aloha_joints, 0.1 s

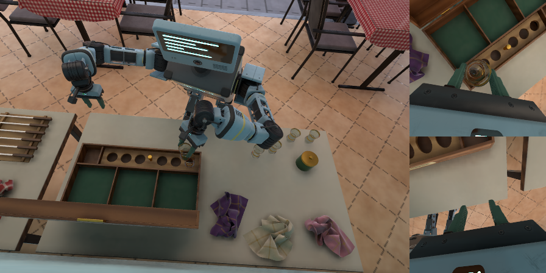R joints 152 62 -86 94 -75 115 -161, 492 -391 203, 0 0 -100, 29 -96 0, 50. L joints 137 28 -67 99 88 -97 39, 556 79 211, 35 -23 -91, -53 -85 0, 51. Torso joints 255. Base. Camera 926 247 1022, -49 -12 -86, -34 94 6
[2.393, 0.493, -1.175, 1.728, 1.540, -1.685, 0.683, 0.47, 2.652, 1.078, -1.503, 1.645, -1.302, 2.014, -2.803, 0.45, 0.255, 0.000, 0.000, 0.000]

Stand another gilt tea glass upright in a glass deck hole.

[2.374, 0.402, -1.185, 1.677, 1.510, -1.649, 0.638, 0.45, 2.653, 1.077, -1.503, 1.645, -1.301, 2.014, -2.801, 0.45, 0.255, 0.000, 0.000, 0.000]
